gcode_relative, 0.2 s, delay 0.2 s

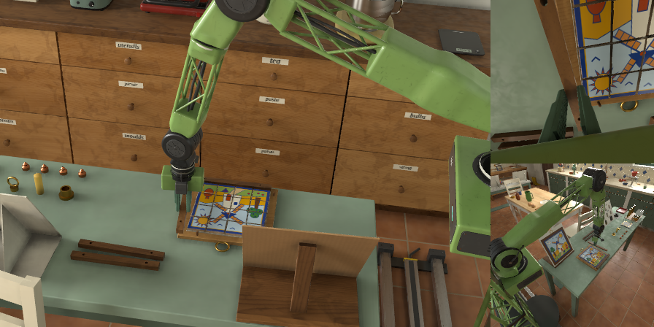R 859 -24 47, 0 1 -100, -98 -20 0, 18. Base. Camera 410 1330 1262, 16 -79 -59, -97 -24 5

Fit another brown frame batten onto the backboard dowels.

G91 G1 X-1.4 Y-2.2 Z-1.6 A0.1 B-0.1 C-0.4 S9.5
